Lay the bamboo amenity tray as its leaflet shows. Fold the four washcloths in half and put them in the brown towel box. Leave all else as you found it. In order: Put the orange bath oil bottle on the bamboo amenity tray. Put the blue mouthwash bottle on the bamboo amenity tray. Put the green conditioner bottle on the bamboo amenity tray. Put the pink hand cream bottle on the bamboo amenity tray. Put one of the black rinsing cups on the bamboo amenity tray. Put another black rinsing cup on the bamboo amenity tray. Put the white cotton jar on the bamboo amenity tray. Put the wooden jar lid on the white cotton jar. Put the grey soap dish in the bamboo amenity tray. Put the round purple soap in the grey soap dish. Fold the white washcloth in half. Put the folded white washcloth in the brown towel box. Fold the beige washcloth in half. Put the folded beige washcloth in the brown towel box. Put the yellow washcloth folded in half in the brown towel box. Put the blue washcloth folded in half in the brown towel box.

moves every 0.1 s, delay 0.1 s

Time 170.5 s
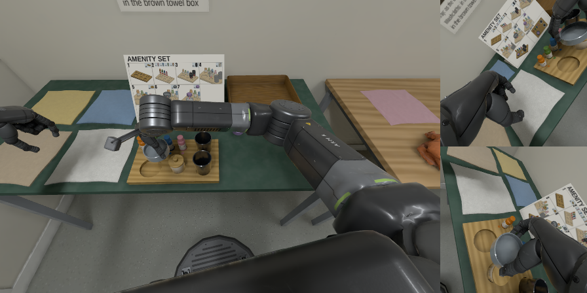C553 R444613334503600498429504570073t514497625i524586626m506585626r490543556l478542551e537575325 L377595326501600499461499408027t515482624i516424625m506457574r490460566l479461560e369578236 E488552

R475522497501496501500e478501494
R485529498e487499496
R494529500500499501500e494504497
R500528500t502522501e498511496
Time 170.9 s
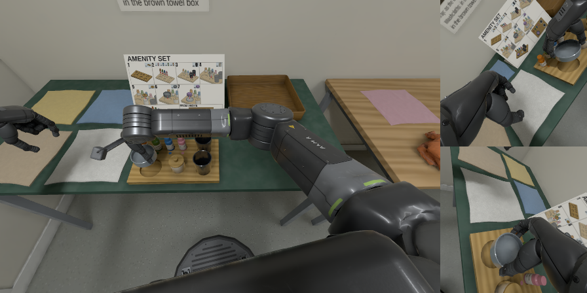C553 R435621333503600499426503567073t514497625i524586626m506585626r490543556l478542551e532575323 L377595326501600499461499408027t515482624i516424625m506457574r490460566l479461560e369578236 E488552

R503526500e500512496
R502520500e499511495
R501516499e498508496
R500512499e497507496
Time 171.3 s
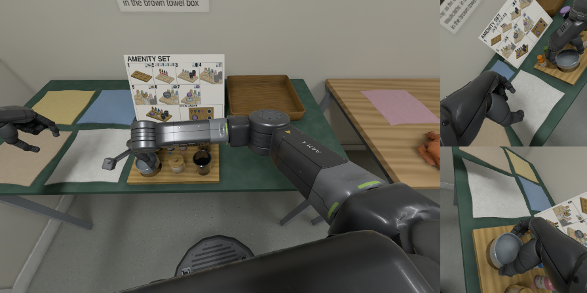C553 R435632333502600498425503566073t516497625i524586626m506585626r490543556l478542551e531580321 L377595326501600499461499408027t515482624i516424625m506457574r490460566l479461560e369578236 E488552

R501509499
R501504499
R502501499t499521501
hold
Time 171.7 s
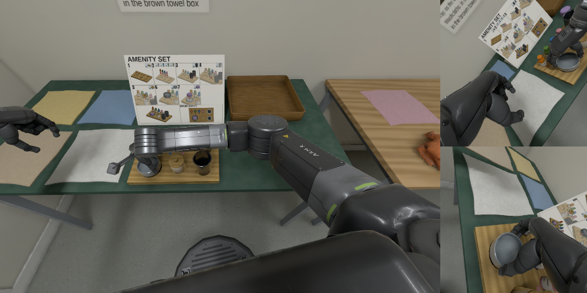C553 R435637333502600498425503566073t516497625i524586626m506585626r490543556l478542551e531582320 L377595327501600499461499408027t515482624i516424625m506457574r490460566l479461560e369578236 E488552

hold
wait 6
R502499499
R502500499
R501501499
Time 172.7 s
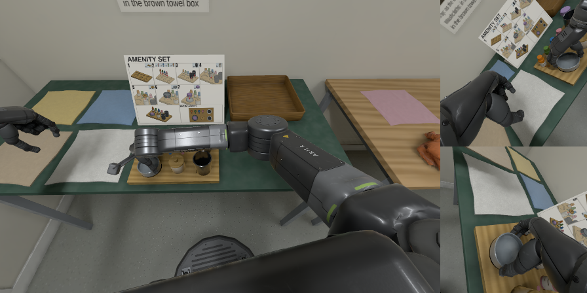C553 R435637333502600498425503566073t515497625i524586626m506585626r490543556l478542551e531583320 L377595327501600499461499408027t515482624i516424625m506457574r490460566l479461560e369578236 E488552

hold
R501501499
R501501500
R501502500
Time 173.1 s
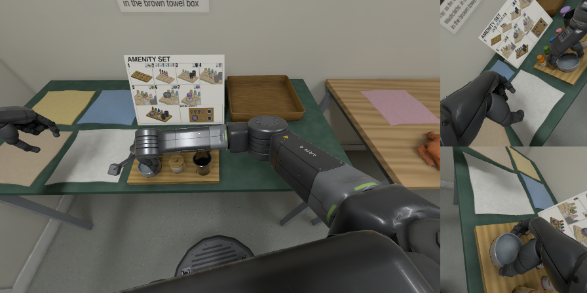C553 R435638333502600498425503566073t515497625i524586626m506585626r490543556l478542551e531583320 L377595327501600499461499408027t515482624i516424625m506457574r490460566l479461560e369578236 E488552

R501501499
R502501499
R502501499
R502501499
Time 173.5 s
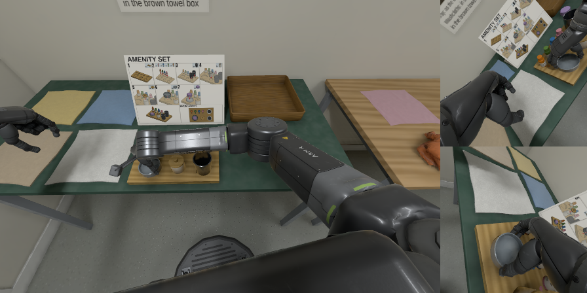C553 R435639333502600498425503566073t515497625i524586626m506585626r490543556l478542551e531584320 L377595327501600499461499408027t515482624i516424625m506457574r490460566l479461560e369578236 E488552

R501501498
R501501499
R501501499
hold
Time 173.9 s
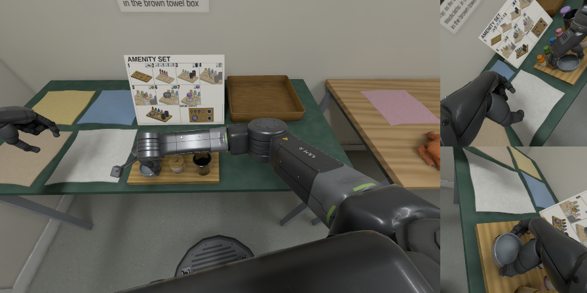C553 R435640333502600498425503566073t515497625i524586626m506585626r490543556l478542551e532584319 L377595327501600499461499408027t515482624i516424625m506457574r490460566l479461560e369578236 E488552

R502500499
R501500499
R501500499
R501501499
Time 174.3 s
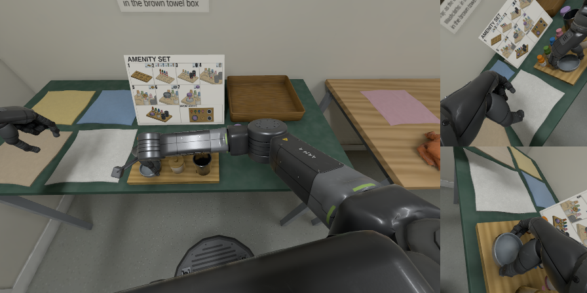C553 R435641333502600498425503566073t515497625i524586626m506585626r490543556l478542551e532585319 L377595327501600499461499408027t515482624i516424625m506457574r490460566l479461560e369578236 E488552

hold
R501498499
hold
hold
hold
